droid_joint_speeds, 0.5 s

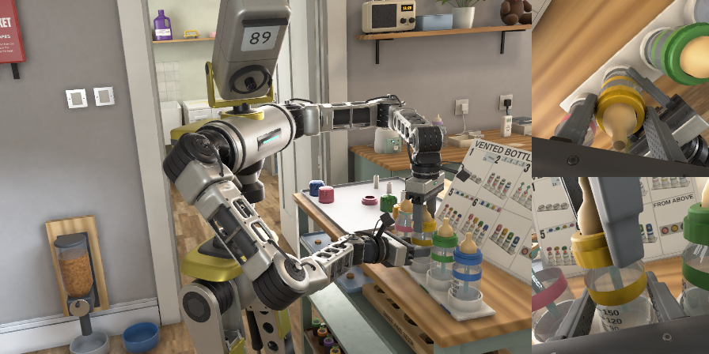R joints 46 12 -93 93 -41 -37 -87, 437 169 70, 66 73 -14, 74 -67 0, 56. L joints 90 43 -94 105 -91 86 48, 435 166 131, 0 0 -100, -24 -97 0, 56. Torso joints 487. Base. Camera 647 -977 598, -47 83 -28, 88 48 -6

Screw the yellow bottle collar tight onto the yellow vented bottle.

[0.00, 0.00, 0.00, 0.00, 0.00, 0.00, 0.00, 0.58, 0.00, 0.00, -0.01, 0.00, 0.00, -0.02, -1.98, 0.58, 0.000, 0.000, 0.000, 0.000]
